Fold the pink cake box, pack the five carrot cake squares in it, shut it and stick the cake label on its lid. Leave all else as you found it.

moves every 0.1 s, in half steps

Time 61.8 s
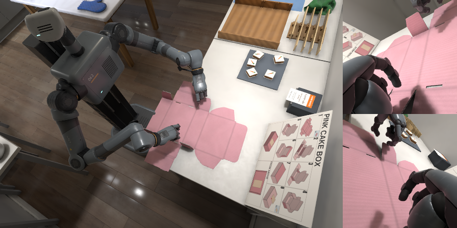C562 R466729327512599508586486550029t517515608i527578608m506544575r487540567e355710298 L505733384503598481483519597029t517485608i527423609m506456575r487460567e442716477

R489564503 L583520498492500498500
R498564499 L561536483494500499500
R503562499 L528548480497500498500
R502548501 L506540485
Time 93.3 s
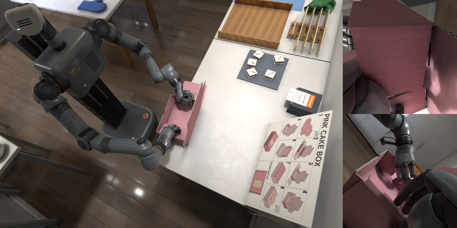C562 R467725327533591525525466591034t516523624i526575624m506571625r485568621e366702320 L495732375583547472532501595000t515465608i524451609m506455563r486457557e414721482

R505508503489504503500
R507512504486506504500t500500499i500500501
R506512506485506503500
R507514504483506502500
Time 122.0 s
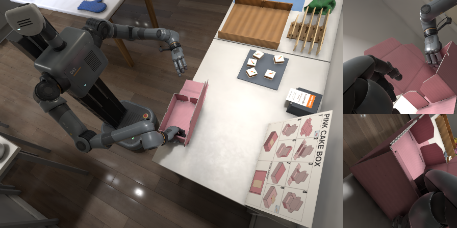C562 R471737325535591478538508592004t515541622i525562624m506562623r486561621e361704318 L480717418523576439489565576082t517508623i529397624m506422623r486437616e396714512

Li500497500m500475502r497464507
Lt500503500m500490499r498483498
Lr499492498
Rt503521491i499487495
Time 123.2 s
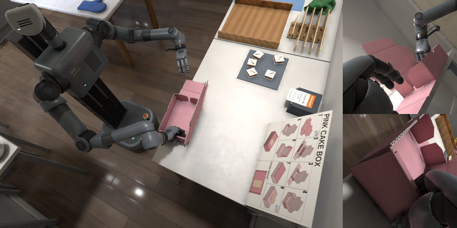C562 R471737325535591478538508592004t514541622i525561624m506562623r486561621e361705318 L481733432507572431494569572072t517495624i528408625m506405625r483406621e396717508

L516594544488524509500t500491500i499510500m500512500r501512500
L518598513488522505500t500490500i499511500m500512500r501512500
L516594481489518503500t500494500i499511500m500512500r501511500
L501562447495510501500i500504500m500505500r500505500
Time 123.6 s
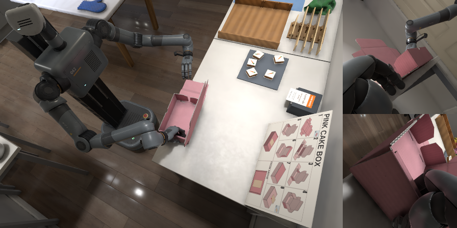C562 R471737325535591478538508592004t514541622i525561624m506562623r486561621e361705318 L484753435493565424502576565048t517484624i526421625m506420625r485421621e408718496

L487526432500504500500t500502500m500501500r500503500
L486506452t500494499i500504499m500501499
Rt503522490r500498500 Lt501485498i499509499m500504499
Lt502478496i499513498m500507499r500501500
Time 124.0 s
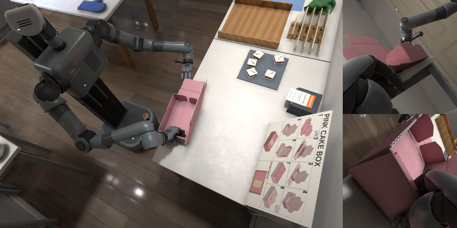C562 R471737324535591478538507592004t514541623i525561624m506562623r486562621e361704318 L482756425491564424504577564042t517482623i526425624m506423624r485423621e408721492

Lt500504501i500498501m500501501
Rr500497499 Lm500498501
Rr500496499
L500498500
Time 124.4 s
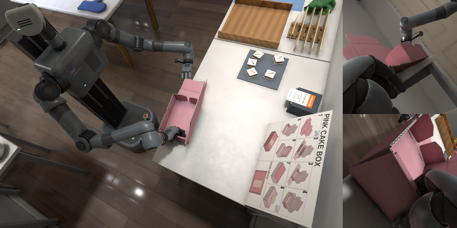C562 R471737325535591478538507592004t514541622i525561624m506562623r486562621e361704318 L482757426491565424503576564040t517481624i526425625m506425625r485424621e408721492

hold
L500498500
hold
Lm500499500
hold
L500484500500502500500
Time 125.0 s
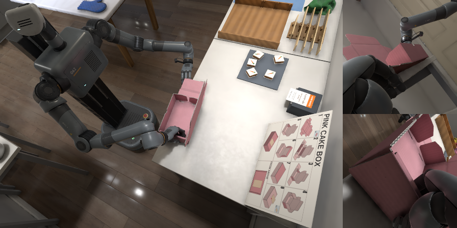C562 R471737325535591478538508592004t514541622i525561624m506562623r486562621e361704318 L482756426491565424503576565042t517482624i526425625m506424625r485424621e408721492

L500456500500506500500e507488516
Rt504523489i499486494 L501434498500510500500
Rt504522490i499487495 L499426495503512499500
Rt505525488i499485494m500495498 L496422486504514500500
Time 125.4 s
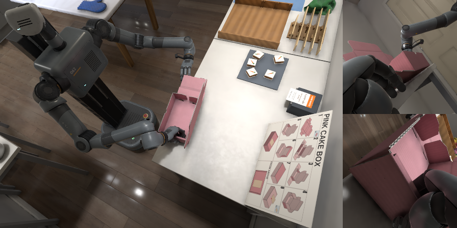C562 R471737324535591478538507592004t514541623i525561623m506561623r486561621e361704318 L481744425487565425508576565042t517482624i526425625m506424625r485424621e410718495

Rt505529485i499483493m500494498r500496499 L495420476507518500500
Rt506532482i499482492 L491424464507518500500
Rm500494498 L489432456505516499500
L484442449503514499500
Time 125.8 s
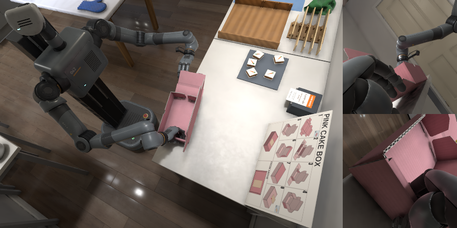C562 R471737324535591479538507592004t514540623i525561623m506561623r486559620e361704318 L479728419478569431516572567042t517482624i526425625m506424625r485424621e415714495

L479446441501510498500e519492491
L475454436501508498500
L473464435503506499500m500500499
L487482467503504499500
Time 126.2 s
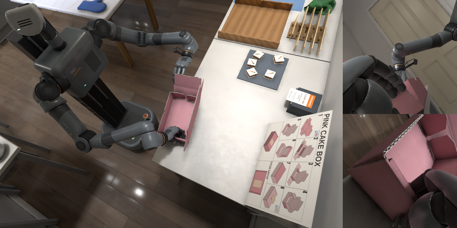C562 R471737324535591479538507592004t514540623i525560623m506561623r486560621e361705318 L474718405474570434522571567042t517482624i526425625m506425624r485424621e418713493

L511502525502504501500
L527516569500504500500m500499501
L529522580501502498500
Rt505529485i499485494m500496499 L521518559m500499501
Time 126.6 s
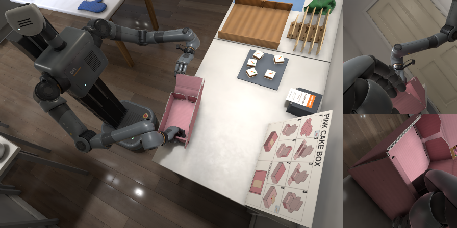C562 R471737325535591479538507592004t514541622i525560623m506561623r486561621e361705318 L478720416473571435523570567042t517482624i526425625m506424624r485424621e420711494

Rt505528486 L510508527503500499500
Rt504522490i499488496m500497499r500496499
hold
hold
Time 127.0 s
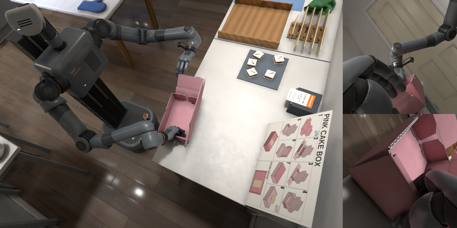C562 R471737325535591478538507592004t514541622i525561623m506562623r486561621e361704318 L479721420473572436524569568042t517482624i526425625m506424625r485424621e420710495

hold
hold
L499502497
hold
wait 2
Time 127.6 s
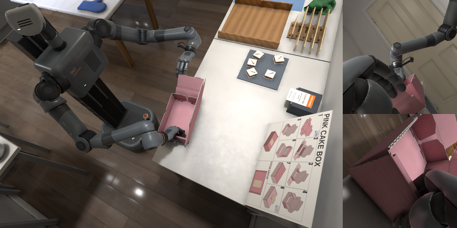C562 R471737325535591478538508592004t514541622i525561623m506562623r486561621e361704318 L479721419473572436524569568042t517482624i526425625m506424625r485424621e420710495

L522520502503494499500
L548538501503490499500
L576534482
L590516462
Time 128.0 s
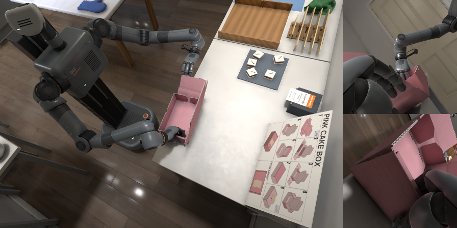C562 R471737325535591478538508592004t514541622i525561623m506562623r486561621e361704318 L489727418476573435521569570042t517482624i526425625m506424625r485424621e426708489

L559486447500498500500
Rt505525488i499485494m500495498r500495498 L521462440500498500500
Rt506528486i499483493m500494498 L495458441498500499500e506496485
Rt506531483i498481491m500493497 L485464438497500498500e499504490
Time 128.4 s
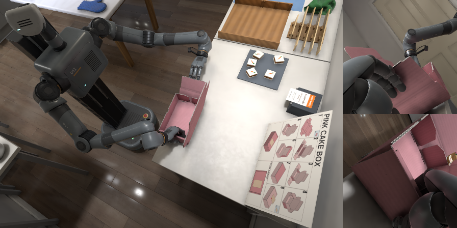C562 R471737324534591478538508592004t514541622i525561624m506561623r486560621e361704318 L496722406476572435520570569042t517482624i526425625m506424625r485424621e433703479

L481472431495500492500m500500499e494512487
L477480421494500487500e490518482
Rm500494498 L474492418494498483500e490520478
L474506422497498482500
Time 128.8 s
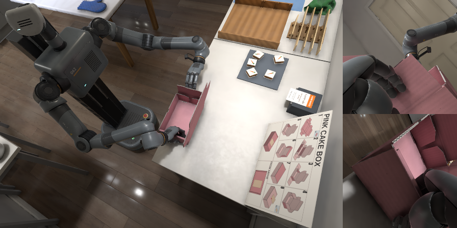C562 R471737324534591478538508592003t514541622i525561623m506561623r486560621e361704318 L491718389482571432526570566042t517482624i526425625m506424624r485424621e432706475

L482518448500498484500m500500501
L490528473505498487500i500497500
L495524488517496487500i500496500
L499514490529494487500
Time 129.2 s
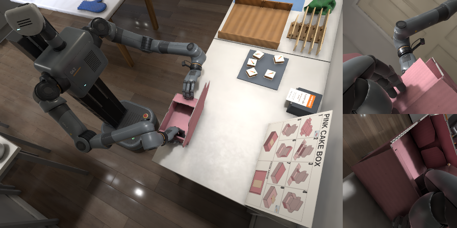C562 R471737324534591478538508592004t514541622i525561623m506561623r486560621e361704318 L489722382491576436532563570042t517482624i526424625m506424625r485424621e430708474

L499508490533492487500
L497508489534492485500
L497508489534492485500
L499506490531494486500
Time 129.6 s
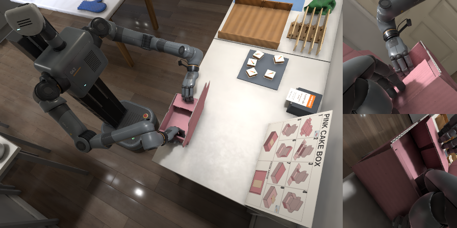C562 R471737324534591478538508592004t514541622i525561623m506561623r486560621e361704319 L489724380503590457533540585043t517482624i526423625m506424625r485424621e432705476

L500504496519496491500i500501500
Li500502500
L500502500
hold
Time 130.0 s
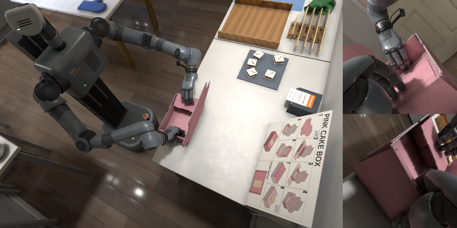C562 R471737324534591478538507592003t514541622i525562623m506561623r486560621e361704319 L489725380507593464533531589043t517483624i526423625m506424625r485424621e433703476

L500504500i500502500
L501506498506500497500
L502510497511502493500i500502500
L503510495513502489500
